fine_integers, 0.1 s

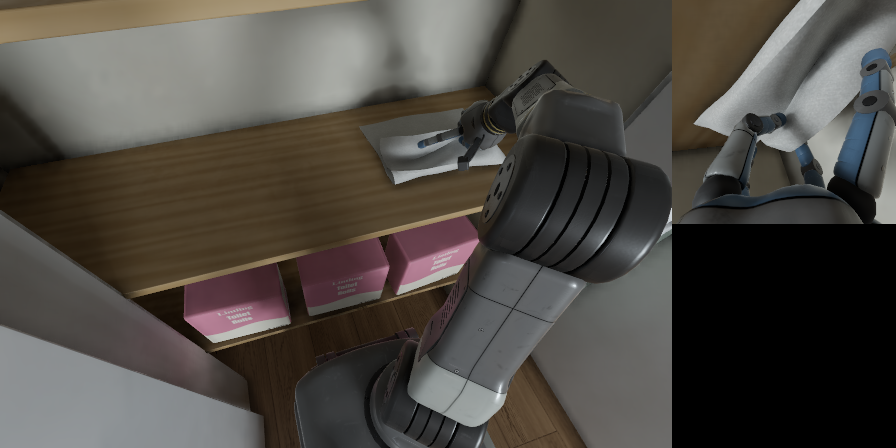R 439 -271 914, 60 -13 -79, 80 0 60, 1, tips 0 -6 122, 91 0 113, 0 9 122, -59 0 123. Camera 11 128 1338, 55 -16 -82, -28 -96 0
43882,-27118,91403,18437,17650,4866,95,0,-582,12239,9057,0,11253,0,853,12243,-5913,0,12315

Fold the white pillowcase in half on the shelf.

41216,-27105,91854,17974,17184,5706,0,0,-218,12053,9052,0,11303,0,-113,11745,-5946,0,12310
